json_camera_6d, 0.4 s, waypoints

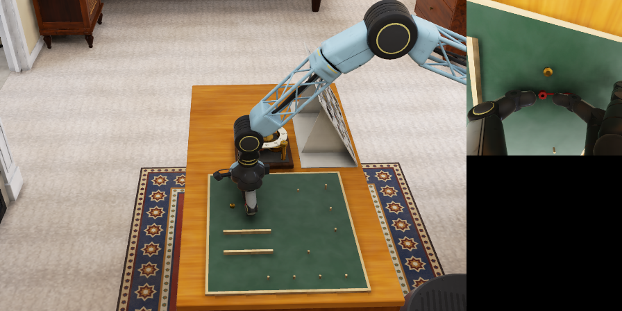R 43 149 1753, 0 75 66, -17 -65 74, 27, tips 0 -26 158, 30 125 157, 0 24 160, -30 124 157. Camera 1205, -1 -79 -61
{"arm": {"position": [0.043, 0.149, 1.753], "rotation": [-0.985, 0.117, -0.129, -0.174, -0.650, 0.740], "gripper": 0.027, "thumb": [0.000, -0.026, 0.158], "index": [0.030, 0.125, 0.157], "middle": [0.000, 0.024, 0.160], "ring": [-0.030, 0.124, 0.157]}}

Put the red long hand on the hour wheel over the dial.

{"arm": {"position": [0.044, 0.150, 1.753], "rotation": [-0.986, 0.109, -0.129, -0.168, -0.655, 0.737], "gripper": 0.019, "thumb": [0.000, -0.021, 0.158], "index": [0.030, 0.125, 0.157], "middle": [0.000, 0.019, 0.160], "ring": [-0.030, 0.124, 0.157]}}
